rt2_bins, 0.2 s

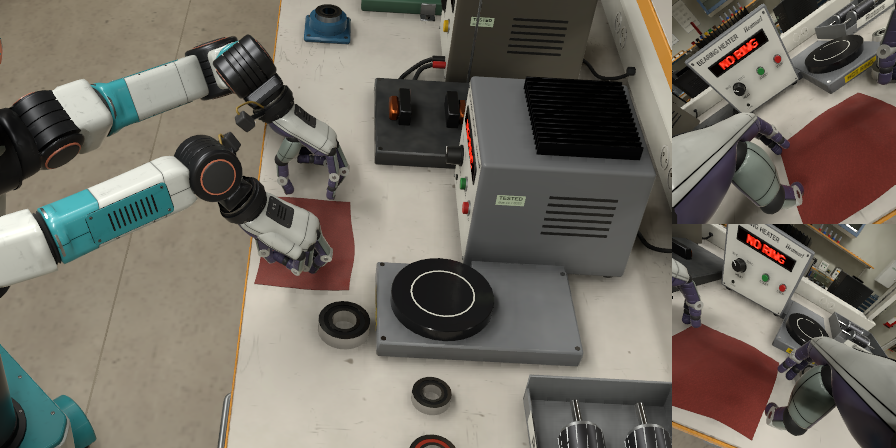R 563 310 60, -11 14 -98, 77 63 0, 44, tips 16 19 122, 24 79 123, 6 78 123, -8 32 78, -18 33 70. L 447 453 39, 10 -10 -99, -72 -70 0, 50, tips 15 -15 122, 23 -80 123, 6 -80 123, -9 -31 79, -18 -32 70. Camera 1336 -419 1075, -51 54 -67, 69 72 5

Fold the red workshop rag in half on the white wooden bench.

0 127 144 117 132 129 140 120 127 123 129 128 130 128 128 131 129 128 128 128 127 128 128 128 128 128 128 128 128 119 128 128 128 128 128 128 128 128 128 128 128 128 128 128 128
